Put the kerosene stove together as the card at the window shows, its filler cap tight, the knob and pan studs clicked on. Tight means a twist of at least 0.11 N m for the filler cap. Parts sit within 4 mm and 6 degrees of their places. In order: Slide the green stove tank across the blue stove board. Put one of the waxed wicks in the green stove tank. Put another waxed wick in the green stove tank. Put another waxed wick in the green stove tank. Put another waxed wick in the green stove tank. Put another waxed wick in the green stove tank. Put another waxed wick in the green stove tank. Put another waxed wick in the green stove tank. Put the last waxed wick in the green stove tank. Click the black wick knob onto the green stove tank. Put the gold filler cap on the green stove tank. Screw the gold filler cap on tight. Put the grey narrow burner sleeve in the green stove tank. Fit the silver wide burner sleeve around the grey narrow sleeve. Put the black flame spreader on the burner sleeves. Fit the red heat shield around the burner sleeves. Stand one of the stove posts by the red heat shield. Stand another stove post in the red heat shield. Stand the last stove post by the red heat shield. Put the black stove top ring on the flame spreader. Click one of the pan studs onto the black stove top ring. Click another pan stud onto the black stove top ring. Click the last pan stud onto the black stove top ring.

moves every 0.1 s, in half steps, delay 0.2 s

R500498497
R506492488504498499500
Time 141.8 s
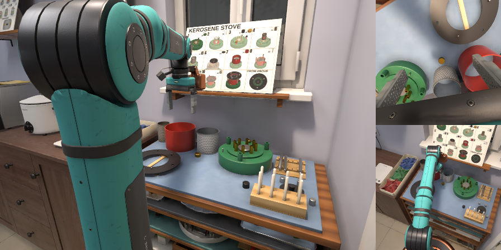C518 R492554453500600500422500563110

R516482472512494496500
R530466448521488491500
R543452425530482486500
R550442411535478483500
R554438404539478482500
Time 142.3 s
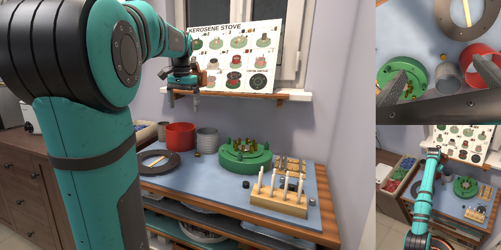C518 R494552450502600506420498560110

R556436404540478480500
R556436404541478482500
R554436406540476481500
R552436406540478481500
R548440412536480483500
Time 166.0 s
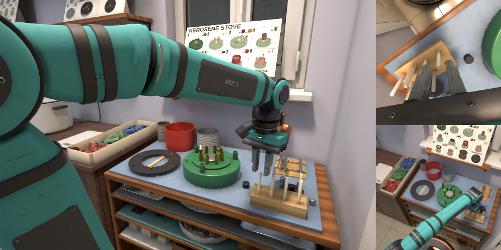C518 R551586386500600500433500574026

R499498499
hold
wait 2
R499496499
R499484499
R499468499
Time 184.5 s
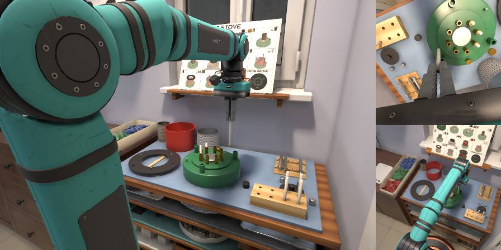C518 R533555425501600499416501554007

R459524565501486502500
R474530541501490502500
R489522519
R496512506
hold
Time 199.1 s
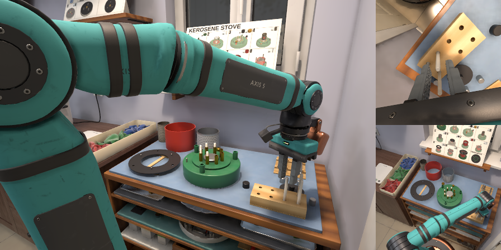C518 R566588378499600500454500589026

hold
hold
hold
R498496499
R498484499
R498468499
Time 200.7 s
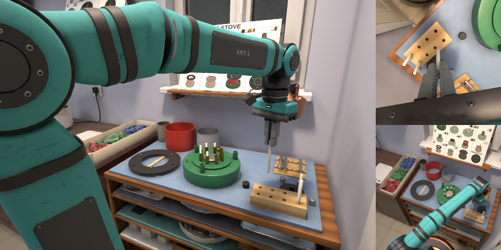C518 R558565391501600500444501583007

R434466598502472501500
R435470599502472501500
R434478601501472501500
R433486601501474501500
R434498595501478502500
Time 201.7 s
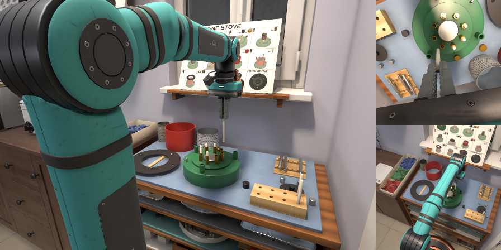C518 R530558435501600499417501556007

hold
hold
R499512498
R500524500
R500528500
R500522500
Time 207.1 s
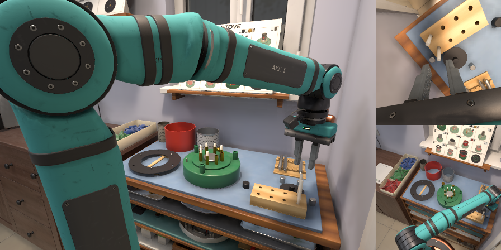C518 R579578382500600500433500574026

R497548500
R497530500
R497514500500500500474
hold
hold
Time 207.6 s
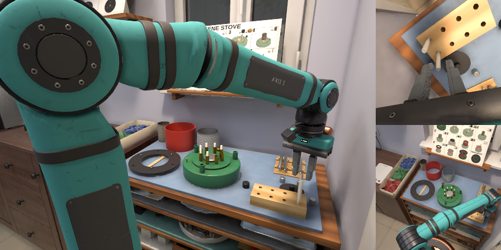C518 R579588382500600500433500574026

hold
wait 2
R499496499
R499484499
R499468499
R499448499
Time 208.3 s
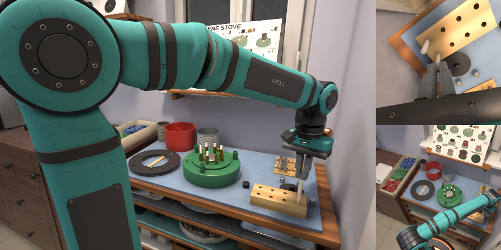C518 R579588382500600500433500574007

R494436500
R479428511500498500500
R462424525500494500500
R438428541500488500500
R423434554500484500500
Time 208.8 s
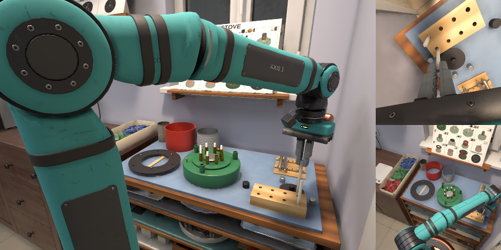C518 R577576383500600500432500574007

R412442562500482500500
R407448566501480501500
R405454566501478501500
R405458567501478502500
R402462566501476502500
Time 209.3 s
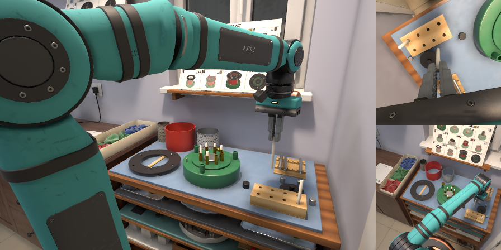C518 R559562396501600500423501564007

R401468567501478502500
R400478570501478502500
R401486571501480502500
R405498567501482502500
R414510559501488502500
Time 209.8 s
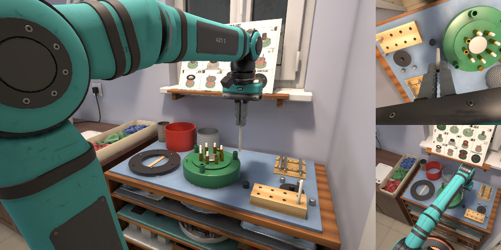C518 R538555411501600500413501550007

R437524544501492502500
R461532529
R480526514
hold
hold
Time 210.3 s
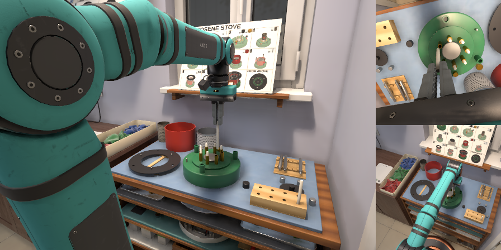C518 R523559422500600500410500543007

hold
R500510500
R500522500
R500528500
R499524498
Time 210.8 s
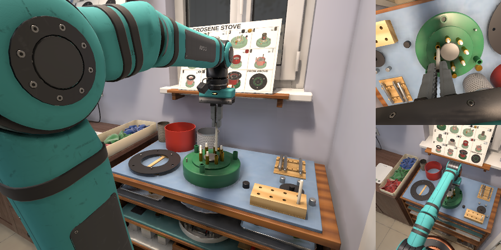C518 R522560422500600500410500543007

R499520498
R499516498
hold
hold
hold
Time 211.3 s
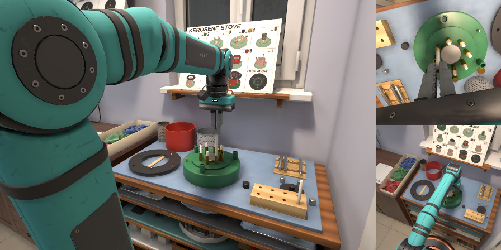C518 R523567423500600500410500543007

R499534498
R499572498
R499600498
R499598498
R499574498
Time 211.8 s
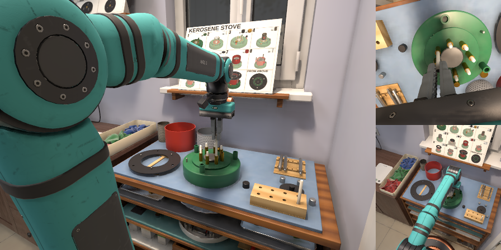C518 R523575423500600500410500543007

R497546499
R497518499
R497506499
hold
hold
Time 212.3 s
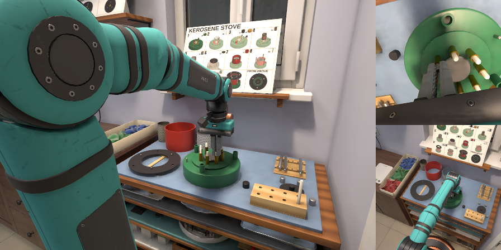C518 R523587423500600500410500543007

R499500498500500500515
hold
hold
R499494498
R499482498
R501468497
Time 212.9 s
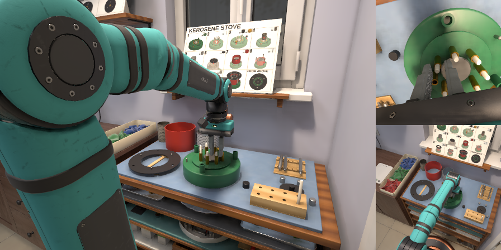C518 R523588423500600500410500543022

R512452488
R526444472500502500500
R552444451500508500500
R571452431500514500504
R583460421500520500500
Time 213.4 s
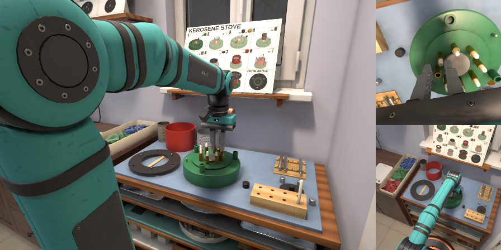C518 R525581421500600500410500543022

R587466416500524500500
R590474415500526500500
R590480414499526498500
R590486412499526498500
R592490412499526498500
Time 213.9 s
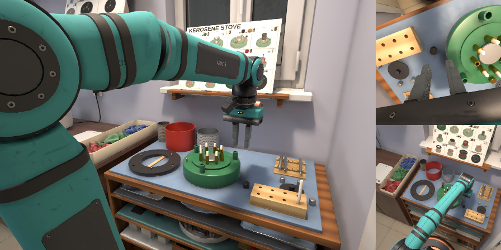C518 R542572405499600501417499556026

R592498411499526498500
R591504413499522498500
R584516417499516499500
R576524426499510499500
R558534444
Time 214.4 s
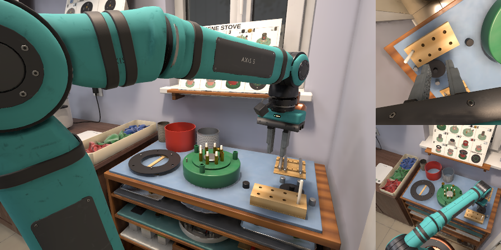C518 R563571385499600501430499571026

R537536463
R516526482
hold
R499502499499500499500
hold
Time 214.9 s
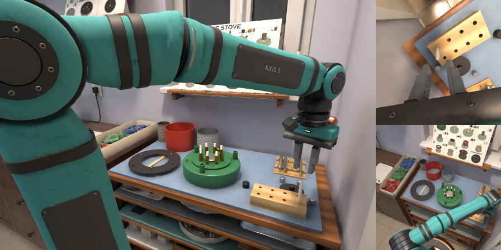C518 R574577374499600501433499574026

hold
hold
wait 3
R497520500
R497540500
R497554500
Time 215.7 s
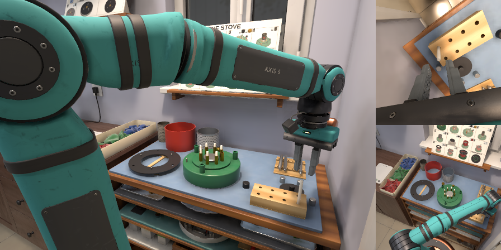C518 R575578374500600500433500574026

R497548500
R496530499
R497512500500500500474
hold
hold
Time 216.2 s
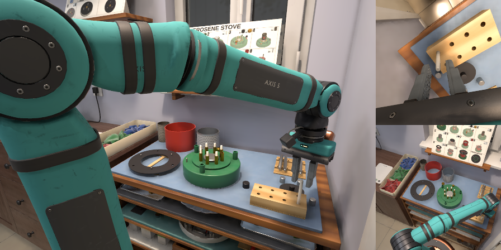C518 R574588374500600500433500574026

hold
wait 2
R499496499
R499484499
R499468499
R499448499
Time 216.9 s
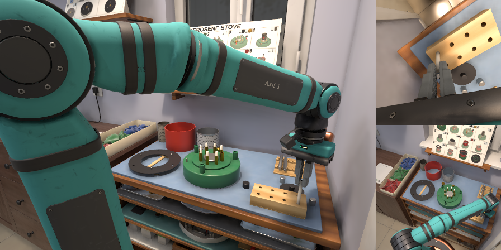C518 R574588374500600500433500574007

R496436502
R482428516500498500500
R466424534500494500500
R446428556500488500500
R433434572500482500500
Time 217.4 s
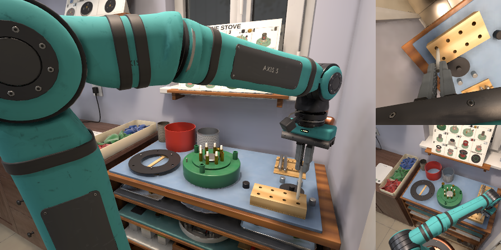C518 R574577375500600500433500574007

R425442581500476500500
R423448584501474501500
R422452587501472501500
R421456586501472502500
R421462588501474502500
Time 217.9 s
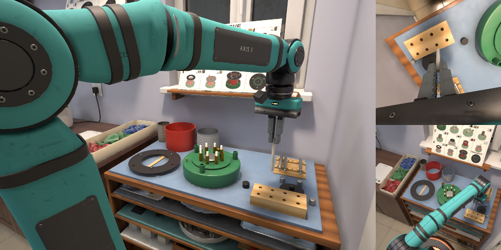C518 R558562392500600499422501562007

R419466590501476502500
R419476593501478502500
R421484595501482502500
R426500590
R432514583501496502500
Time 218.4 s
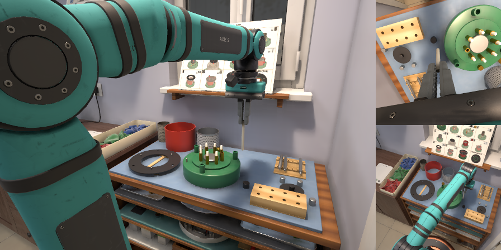C518 R541555413501600499411501546007

R450528562
R468534540
R484526517
hold
hold
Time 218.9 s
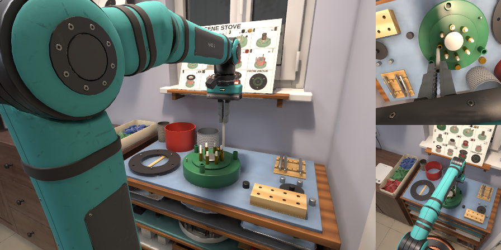C518 R529559428500600499410500543007

hold
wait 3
R501498497
hold
hold
hold
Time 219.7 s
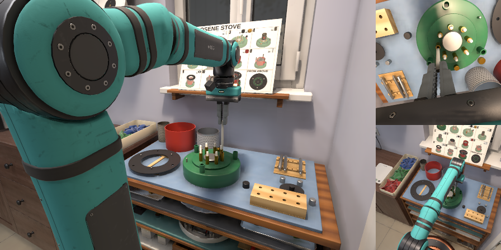C518 R529560428500600499410500543007

R500510500
R500522500
R500526500
R500522500
R499516498
R499514498
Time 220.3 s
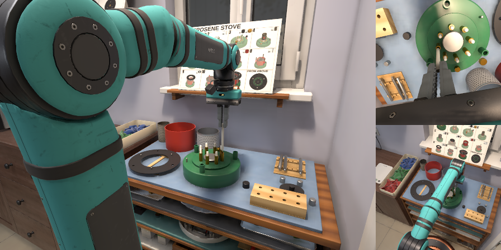C518 R529563428500600499410500543007

R499510498
hold
hold
hold
R499532498502500499500
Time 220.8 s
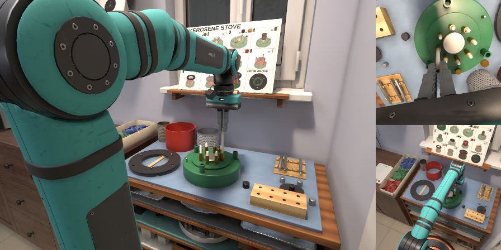C518 R529567428500600499410500543007

R498570496
R498598496
R499598498
R499574498
R499546498
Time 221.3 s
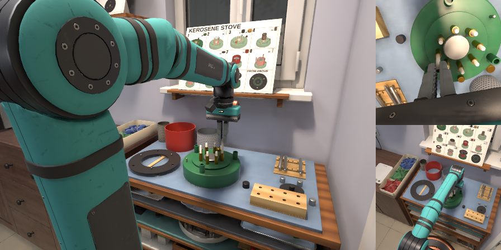C518 R529577428500600500410500543007

R498518496
hold
hold
R499498498
hold
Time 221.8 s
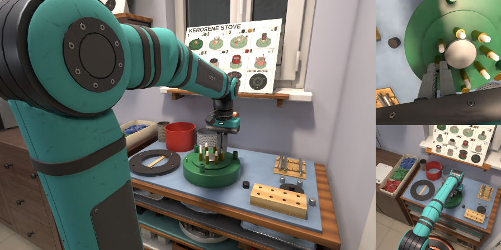C518 R529587428500600500410500543007

R499498498501500502515
hold
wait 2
R499496498
R499484498
R503468496500502500500
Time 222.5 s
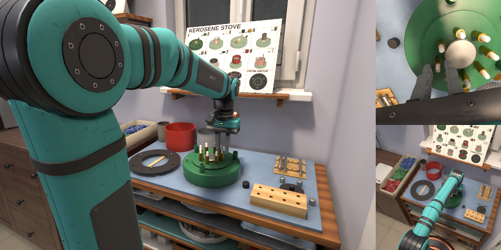C518 R529587428499600501410499543022

R515450484500518500500
R529446468499536498500
R548466444499560498500
R561496431500576500520
R560534430500586500500
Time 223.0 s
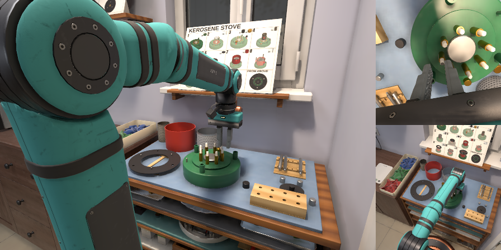C518 R530582427499600501413499548022

R552562439500588500500
R542584449498586499500
R535592456498580499500
R524582469498562499500
R514566481498542499500
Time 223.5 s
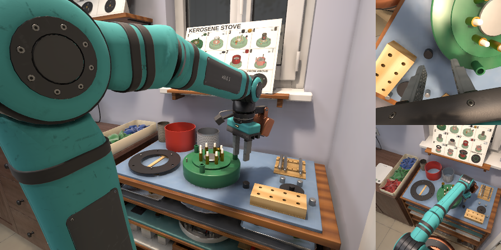C518 R542586413499600501455499589042

R506538491500522498500
hold
hold
hold
hold
